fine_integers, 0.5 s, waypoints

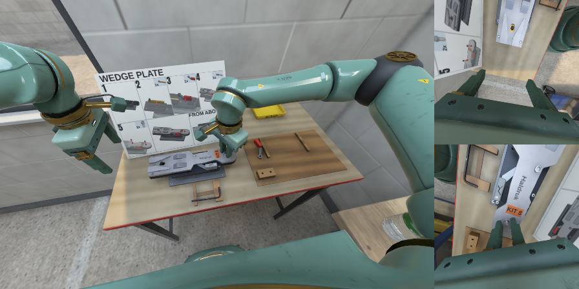R 421 -91 83, 0 0 -100, 84 55 0, 18. L 412 227 166, 0 0 -100, -100 0 0, 88. Base. Head -10 52. Camera 149 -13 484, 61 -11 -79, -17 -98 0
42149,-9124,8338,14920,27627,48,1758,41234,22689,16649,22225,-22204,-26,8800,0,0,0,-1735,9068

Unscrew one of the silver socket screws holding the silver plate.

42230,-9105,8312,25141,18819,36,1758,41278,22650,16636,22223,-22210,-16,8800,21,-8,2,-1720,9042
